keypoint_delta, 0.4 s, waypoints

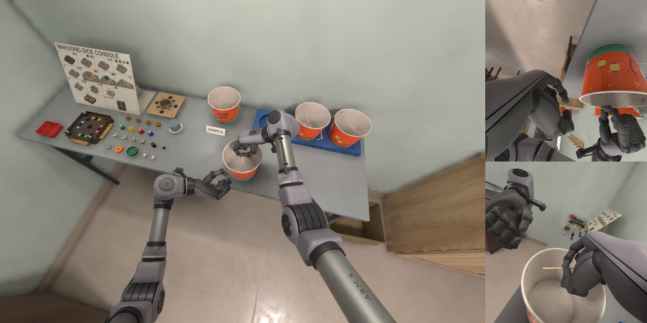R -4 653 374, -29 93 -22, -93 -21 30, 0, tips 14 41 108, 21 49 109, 5 45 63, -12 43 56, -28 40 51. L -48 627 273, 84 -14 52, -39 -83 41, 4, tips 16 -33 109, 22 -60 110, 5 -43 74, -11 -40 66, -27 -37 59. Base. Head 0 62. Camera 1596, 0 88 47, 100 0 0

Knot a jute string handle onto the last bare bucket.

R499515509500496484501498487t502506498i499494496m500500500r500500500l500500500 L502527518521481445514478459t500500500i500500500m500500500r500500500l500499500 B500500500
